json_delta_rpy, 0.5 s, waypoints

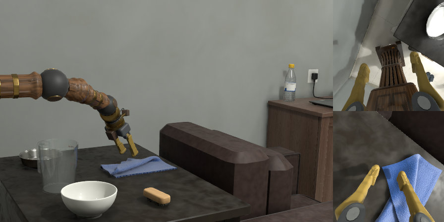R 610 -591 773, 44 -23 -87, -40 -91 3, 46. L 426 -59 951, 0 0 -100, 0 -100 0, 100. Camera -1024 -1191 1253, 95 26 -19, 27 -96 2

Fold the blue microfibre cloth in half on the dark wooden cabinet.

{"right": {"position": {"x": -0.6, "y": -1.0, "z": -22.5}, "rotation": {"roll": -0.1, "pitch": -0.3, "yaw": 0.0}}, "left": {"position": {"x": -0.2, "y": 0.1, "z": 0.0}}}
